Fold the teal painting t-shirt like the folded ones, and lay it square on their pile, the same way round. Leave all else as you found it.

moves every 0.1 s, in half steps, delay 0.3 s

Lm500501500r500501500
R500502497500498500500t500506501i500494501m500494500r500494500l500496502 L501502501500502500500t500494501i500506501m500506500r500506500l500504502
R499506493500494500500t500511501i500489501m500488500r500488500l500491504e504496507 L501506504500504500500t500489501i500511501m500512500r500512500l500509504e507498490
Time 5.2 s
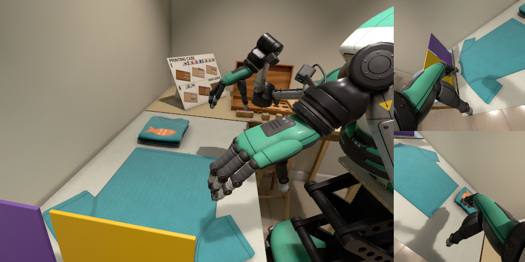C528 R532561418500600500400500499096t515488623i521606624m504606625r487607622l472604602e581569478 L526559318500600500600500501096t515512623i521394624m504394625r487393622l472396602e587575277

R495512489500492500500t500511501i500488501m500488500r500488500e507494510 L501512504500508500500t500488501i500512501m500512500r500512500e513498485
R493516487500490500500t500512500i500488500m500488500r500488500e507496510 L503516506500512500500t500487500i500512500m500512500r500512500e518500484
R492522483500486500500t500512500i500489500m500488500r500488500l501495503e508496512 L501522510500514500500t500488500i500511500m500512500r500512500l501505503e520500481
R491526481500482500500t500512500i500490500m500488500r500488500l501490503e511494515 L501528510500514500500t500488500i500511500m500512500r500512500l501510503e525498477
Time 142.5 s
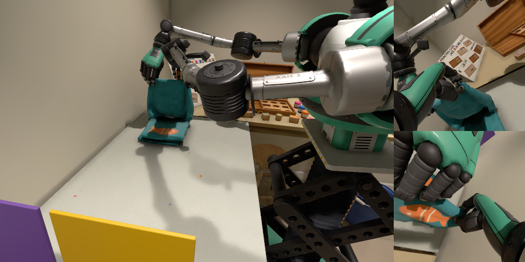C528 R457558472483596523471517406003t516542623i519560625m504558625r487553622l472555609e551519482 L491555465504592539492539408001t516458622i522441626m505442626r487448622l472447609e515529347

R497532456504500496500 L494538456504502499500
R498534460506500497500 L496540460504502499500e507524463
R498540460506500497500 L497540462
R498540466504500496500 L497542465501502499500
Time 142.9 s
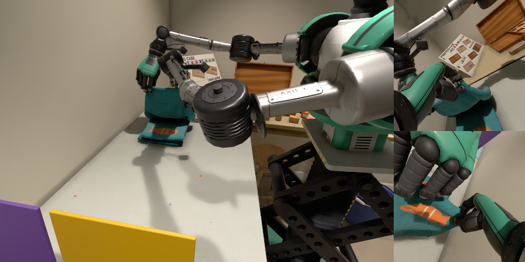C528 R456565461485595526471521406003t516542623i519560625m504558625r487553622l472555609e549521479 L490561453504591541492542409001t516458622i522441626m505442626r487448622l472447609e515535335

R498536469504500496500 L497542467503502500500
R498536472504500496500 L498540469503500500500
R498536474504500496500 L498538472503500500500
R498534480504500496500 L498536477
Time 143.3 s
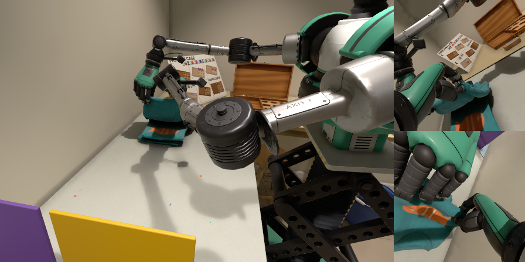C528 R455573453488595529472525407002t516542623i519560625m504558624r487553622l472555609e547524475 L489570445505590544491544411001t516458622i522441626m505442626r487448622l472447609e517541327

R498530483504500496500m500491496 L499534482501500499500
R496526484502500496500 L499530484501500499500
R498522489502500496500 L499526487503500500500
R500512494 L499514493
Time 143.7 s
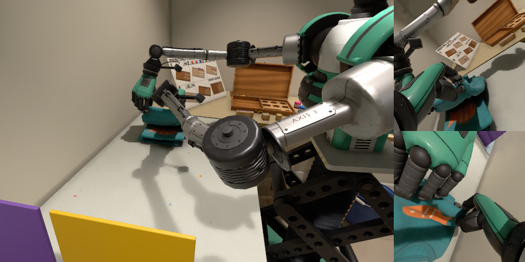C528 R455581447491594532473529408002t516542623i519560625m504558624r487553622l472555609e544526470 L488578439505589545490546412001t516458622i522441626m505442626r487448622l472447609e520547322

hold
hold
hold
hold
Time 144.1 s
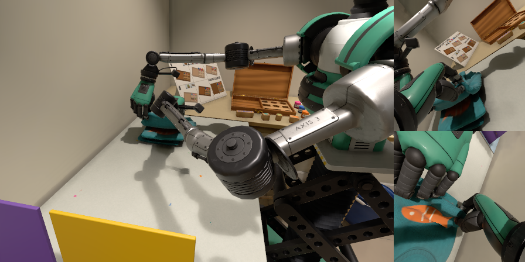C528 R454586445494594534474531409002t516542623i519560625m504558624r487553622l472555609e542527465 L488584437505588547491547412001t516458622i522441626m505442626r487448622l472447609e522550321

hold
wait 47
R500482506500500503500 L501482510497500500500
R500462514497500506500 L502460520494500500500
R502440526494500505500 L505434531493500501500e474454519
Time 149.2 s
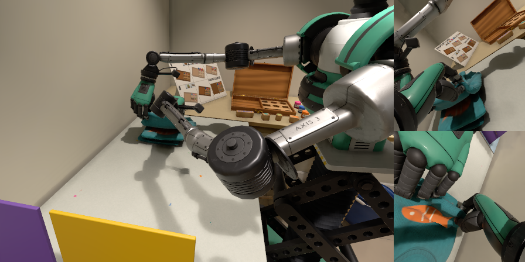C528 R454585445493594534474531409002t516542623i519560625m504558624r487553622l472555609e542527465 L488583437505588547491547412001t516458622i522441626m505442626r487448622l472447609e522550321

R506424536493500504500 L507418540493500501500e469442526
R509414538490498504500 L507406543490500501500
R509410538490498504500e513464532 L506404544487500501500
R507406534490500504500i501479491e509460524 L506402538483500502500
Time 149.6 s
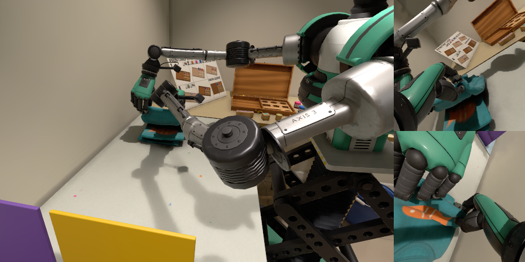C528 R454578448491594532473528408002t516542623i519560625m504558624r487553622l472555609e544525470 L488576440505590544490544411001t516458622i522441626m505442626r487448622l472447609e519545324

R506406524491500503500e505460514 L510404529483500502500
R508414503491500503500 L511414509483500502500l500501500
R511426479491500505500 L513426488483500502500
R513446452491500505500 L516442458483500502500
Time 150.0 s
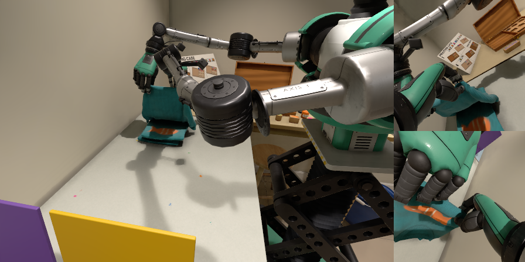C528 R456559456487596525473520406002t516542623i520560626m504558624r487553622l472555609e547518477 L490555449504594535490535407001t516458622i522441626m505442626r487448622l472447609e513530333

R518466431491498503500t502530484 L519462433484500501500
R521486414490498501500 L523480416487500501500e498478433
R523498405487500498500 L524492409487500501500e503484424
R527502400486500497500 L527500400484498501500e507490420
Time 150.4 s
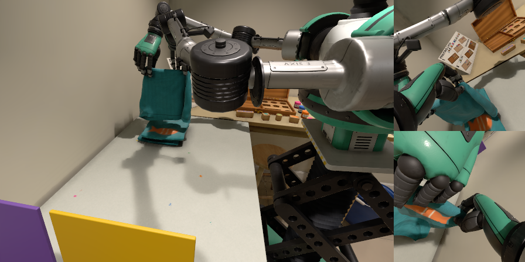C528 R458543452483597518473513405002t517541623i523560625m504558625r487553622l472555609e548514479 L492540446502597522489522403001t516458622i522441626m505442626r487448622l472448609e511517335

R530504401487500498500 L527504398484496501500e513494417
R530506401487500498500 L527506398486498500500t504470484e518494417
R532510399487500498500m501490496 L529506399486500500500e524496420
R530510398486500500500 L527508398486502500500i497522491e530498420
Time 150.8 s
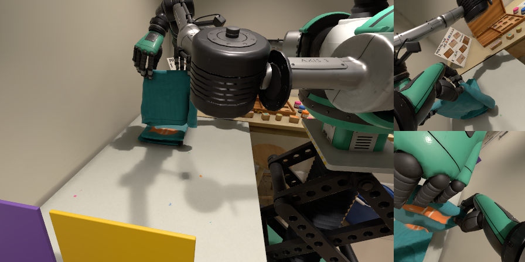C528 R463542431484598510473505404002t518542623i523560626m504559625r487553622l472555609e548517479 L497537427501599512490512401001t516458622i522441626m505442626r487448622l472448609e512514319

R527508398484498498500l500499500 L526508396489502500500r500502499e537500419
R525508398486498497500r500499500 L525508398490498498500e544500418
R523508399487498498500 L525508398490496498500
R522508397487498498500 L522510397489498500500
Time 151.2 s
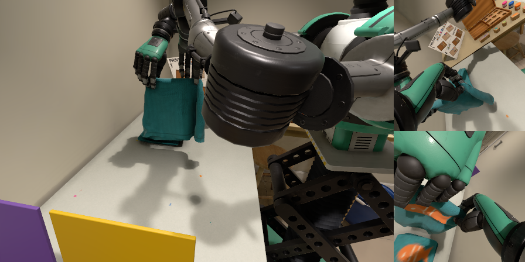C528 R469543409485599501473496404002t518542623i523560626m505559625r487553622l472555609e547521476 L503538404500600503491502400001t516458623i523441626m505442626r487448622l472448609e517513300

R518510396487498498500e482510457 L520514396489500500500
R513512397486498500500e482510451 L515512393490502498500t504469483
R510512397486496500500e482512446 L511512391490502498500
R508512397487496498500 L508512394490498501500
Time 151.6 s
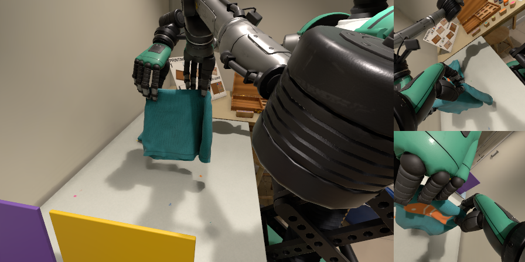C528 R474545386487599491474488404002t518542623i523560626m505559625r487552622l473554609e543524468 L508540381499600495493495400001t516459623i523442626m505442626r487449622l472448609e527513283

R505514394487496498500 L509514396489496500500
R504514393486496500500 L508516397490498498500
R504516393486496500500e491500429 L505516397492500500500
R503518395486498500500e491482432 L503516395489500500500
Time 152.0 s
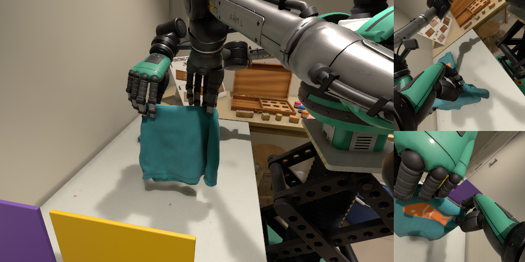C528 R476548363489598481476479405002t518542623i523560626m505559625r487552622l473554609e539526456 L510543358499599489494489401001t516459623i523442626m505442626r487449622l472448609e544512268

R502518400489498502500e494474432 L502518397489498500500
R499518405487498504500e498474431 L499518402492498500500
R496520416487498504500e501480431 L499518414494498500500
R495520442491498503500e506488445 L500518442494500500500
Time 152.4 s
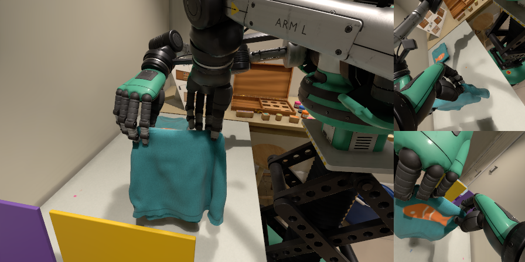C528 R477552339491595472479470407002t518542623i523560626m505559625r487552622l473554609e536526440 L511546335499598482495482402001t516459623i523442626m505443626r487449622l472448609e562510259

R498522472e504496469 L502522476494500500500
R501522510499498501500e498500510 L507524516494500500500
R507524543e493508551 L511528547494500500500
R513524570499498499500e493514580 L513528575496498501500
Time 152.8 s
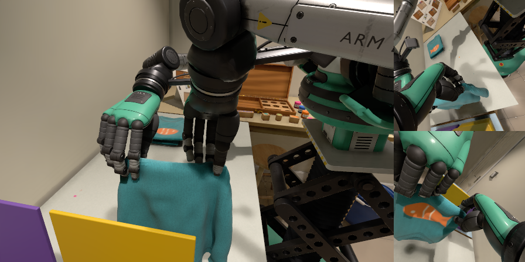C528 R477556321490593465481463409002t518542622i523560626m505559625r487552622l473554609e537522425 L511551317499597478496478403001t516458623i523442626m505443626r487449622l472448609e574507257

R520524588499496499500 L515526592499496501500
R520526594 L519528600
R517530594501496499500 L521532598
R517538594 L521540595500498500500
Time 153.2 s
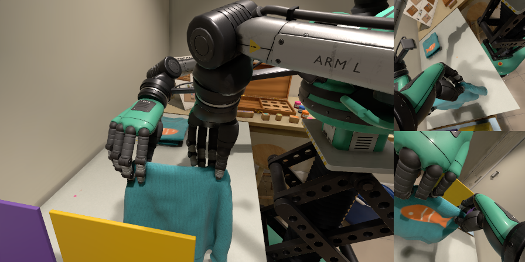C528 R479562328491593464482463409002t518542622i523560626m505559625r487552622l473554609e536523434 L513557325499597474497474403001t516458623i523442626m505443626r487449622l472448609e570509257

R515544592500496497500 L520548594500496500500
R513552587500496497500 L517558591e422532546
R512558580500496497500 L514564588
R510564573500496500500 L513570581
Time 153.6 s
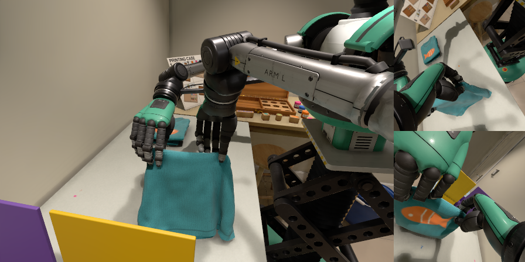C528 R483568348491593464484463409002t518542622i523560626m505559625r487552622l473554609e539529454 L517564346500596473499473404001t516458623i523442626m505443626r487449622l472448609e554514263

R511568567500496500500e530534535 L513574573
R509566560500496497500 L513574564
R510564554500496497500 L515572557
R511558544 L513566549
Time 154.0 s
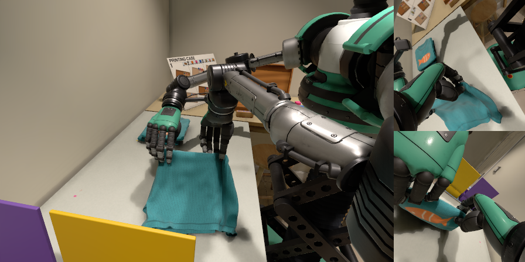C528 R485581365493593463486463408002t518542622i523560626m505559625r487552622l473554609e546538466 L521578366501596473500473404001t516458623i523442626m505443626r487449622l472448609e537522274

R510548534500498500500 L509556541
R508532523501496499500 L506542530
R505522514 L502530517
R503510506 L500514506
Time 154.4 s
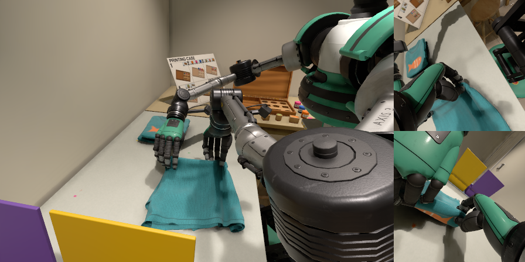C528 R488595377495593463488462408002t518542622i523560626m505559625r487552622l473554609e552545471 L524594379501596473500473404001t516458623i523442626m505443626r487449622l472448609e529532285

L501504501
L500500500501500501500
hold
hold
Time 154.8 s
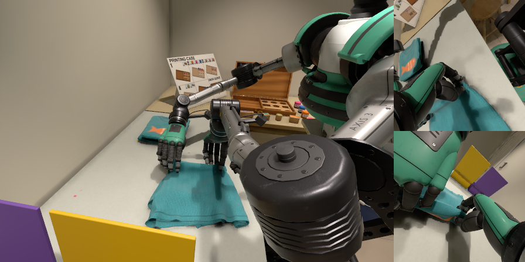C528 R489600381496593463489463408002t518542622i523560626m505559625r487552622l473554609e554547472 L525600383500596473500473404001t516458623i523442626m505443626r487449622l472448609e528536290

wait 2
R501502499i497479491 L500500500t504469484
R501502499503502500500t500519490i497486494m500494497r500505500l499505500 Lt502479490i497514494m499506497r500496500l499495501
R500496500506504500500t498498499i497501498m499505499r500514501l499509501 L500496500504500499500t500502499i498498498m499494499r500485501l499486501
R499482499507506499500t497480502i498512500m499513500r500519500l500518500 L497486500508500500500t499519501i499486499m500488499r500481501l500478500
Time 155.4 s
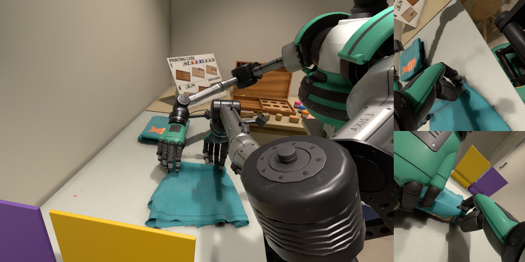C528 R489600381496593463490463408002t518542622i523560626m505559625r487552622l473554609e554547472 L525601383500597474500474403001t516458623i523442626m505443626r487449622l472448609e528536289

R493462493514512498500t498476502i499514500m499515500r500512499l500514500e478450509 L495466494514504500500t500523502i500484500m500486500r501487499l501483499
R482442484521520496500t499479501i500513500r500509499l501508499e465424503 L491450484517508501500t500521501i500486500m500488500r501491499l502491499
R471434472523526495500t500492500i500505500m500504500r500505500l500506499e455414484 L487444468518512499500t500509500i500495500m500494500r500494499l501496499
R467438465520528495500i500501500e456420470 L483448458520512498500t500502500
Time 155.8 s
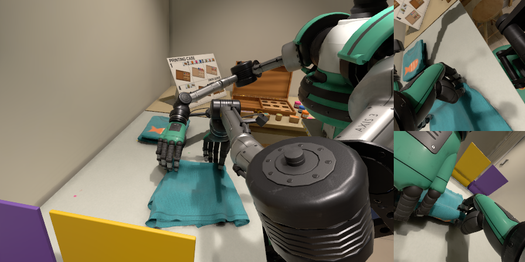C528 R489598380495595468486468406021t516532624i521567625m504568625r487568622l472568610e554545473 L524599383500598478499478402019t515468623i521434625m504434625r487433623l471430610e529536288

R475460477513518496500i500499500e472448476 L490466471514506498500
Rt500501500l500501500 L496488490504502499500
R499498501500502500500 Lt500499500
hold
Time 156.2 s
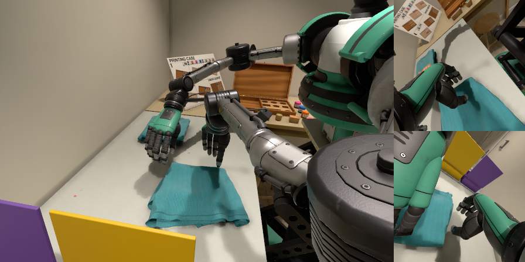C528 R483585375494599484468483407042t515518624i521575625m504575625r487574622l472576609e545528470 L521587377499600492492492401042t515482624i521425625m504426625r487426621l473424609e535529277

hold
hold
L501500499
L501500499
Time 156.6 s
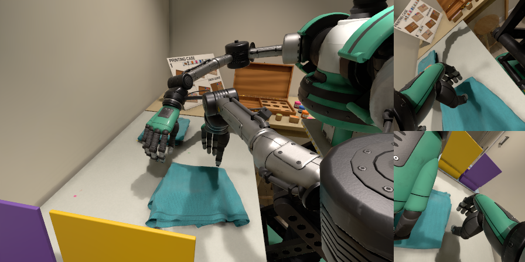C528 R482585375494599485466484407041t515519624i521575625m504575625r487574622l472577609e544526469 L521587377499600493491493401041t515481624i521425625m504426625r487425621l473423609e537528276

L501502499
L501500499
R501500499 L501500499
hold
hold
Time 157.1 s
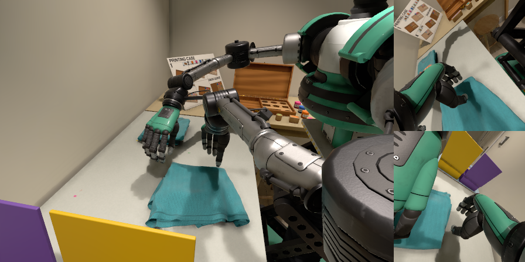C528 R482585375494599485466484407041t515519624i521575625m504575625r487574622l472577609e544526469 L521587377499600493491493401041t515481624i521425625m504426625r487425621l473423609e537528276

B496502500
B485506500
B471510500
B462513500
B462514500
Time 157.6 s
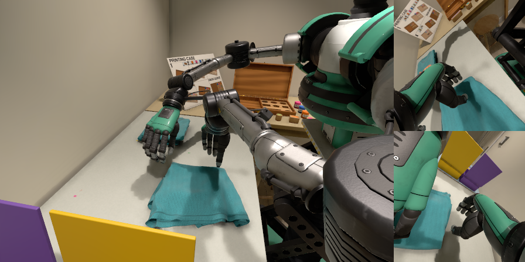C528 R482585375495599485466484407041t515519624i521575625m504575625r487574622l472577609e544526468 L521587376500600493491493401040t515481624i521425625m504426625r487425621l473423609e537528275

B471511500
B485506500
hold
hold
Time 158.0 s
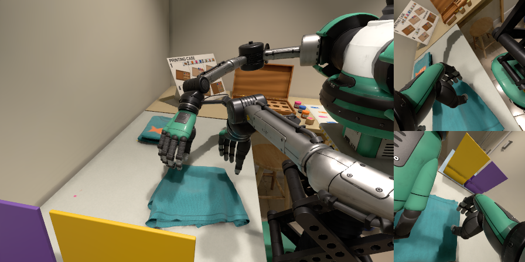C528 R497584366494599485466484407041t515519624i521575625m504575625r487574622l472577609e557526460 L535587368499600493491493401040t515481624i521425625m504426625r487425621l473423609e550528267

hold
hold
hold
hold
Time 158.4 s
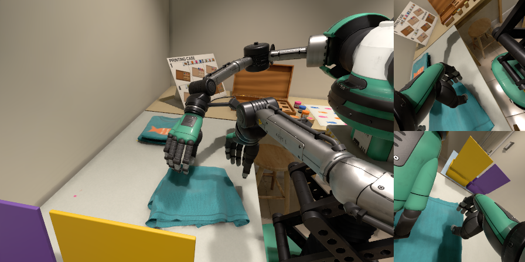C528 R498586364495599485466484407041t515519624i521575625m504575625r487574622l472577609e560526458 L537587366500600493491493401040t515481624i521425625m504426625r487425621l473423609e554528265

hold
hold
hold
R493498487503506500500 L498498486501498501500
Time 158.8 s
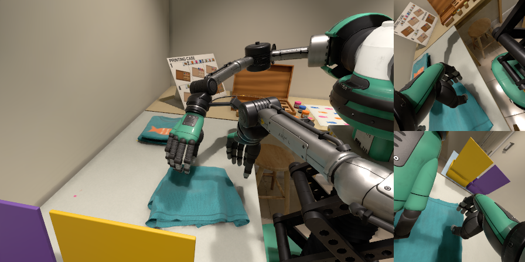C528 R499585364494599485466484407041t515519624i521575625m504575625r487574622l472577609e560526458 L538587365499600493491493401040t515481624i521425625m504426625r487425621l473423609e554528264

R484500474504512499500 L494500470503496500500
R474502458506518497500 L490502457504494499500
R469502447507522496500 L488502449507492499500
R465502439510526496500 L488504443508492500500
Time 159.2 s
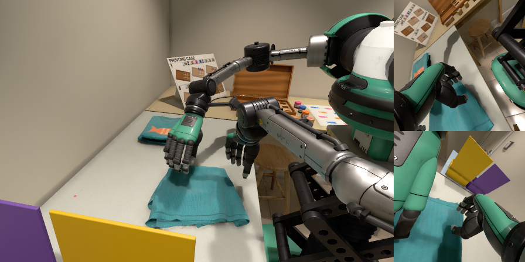C528 R498585363494599486465484408041t515519624i521575625m504575625r487574622l472577609e560525457 L538587365499600493492493401040t515481624i521425625m504426625r487425621l473423609e555527264

R461504438510528496500e476478410 L489506442507492499500
R460510439510526496500e485492405 L488510446506492500500
R459518445509524495500e495518404 L486518450506492500500
R465528451507522496500e504538408 L487524457506492500500
